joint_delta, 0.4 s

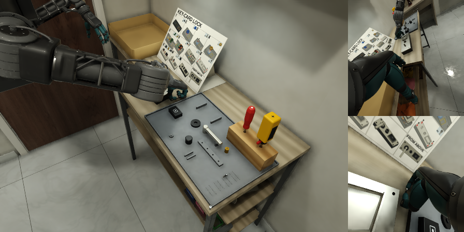R joints 69 27 -108 84 29 -60 91, 578 -123 2, -1 -9 -100, 99 -11 0, 7, tips 18 31 107, 18 62 108, 6 44 66, -10 41 59. L joints -17 44 24 114 81 -88 -59, 375 397 153, 0 0 -100, -42 91 0, 96, tips 15 12 123, 21 -106 124, 4 -106 125, -13 -107 122. Torso joints 418. Base. Camera 93 -871 783, 37 60 -71, 85 -53 -1

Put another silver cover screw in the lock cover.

R500435521386543493498496t500502499i501496499m500500500r500500501 L500500501500501499500500 B500500500
